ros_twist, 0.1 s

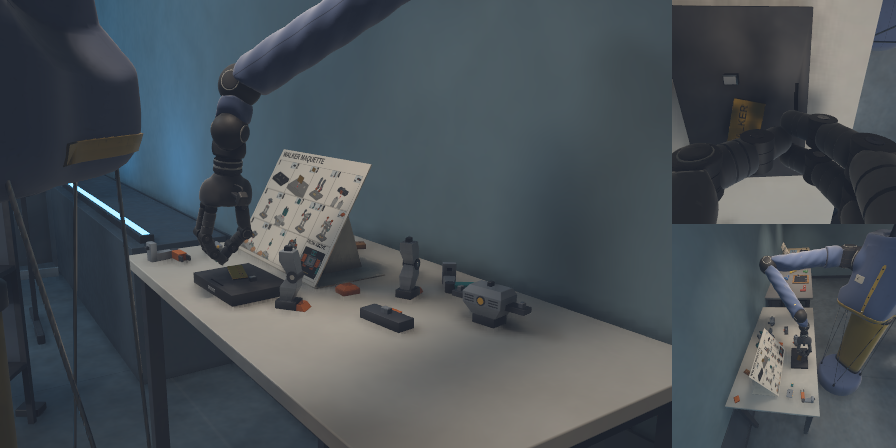R 560 -80 87, 4 13 -99, -75 66 6, 0, tips 0 -5 173, 15 6 176, -15 6 176. Base. Camera -618 -717 437, 93 30 -21, 31 -95 0

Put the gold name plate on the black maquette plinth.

twist: {linear: {x: 0.098, y: -0.061, z: -0.011}, angular: {x: 0.14, y: -0.28, z: -0.52}}
gripper: {position: 0.014}
thumb: {thumb_x: 0.000, thumb_y: -0.083, thumb_z: 0.002}
index: {index_x: 0.000, index_y: 0.092, index_z: 0.002}
middle: {middle_x: 0.000, middle_y: 0.083, middle_z: 0.001}
cmd_vel: {linear: {x: 0.000, y: 0.000}, angular: {z: 0.00}}
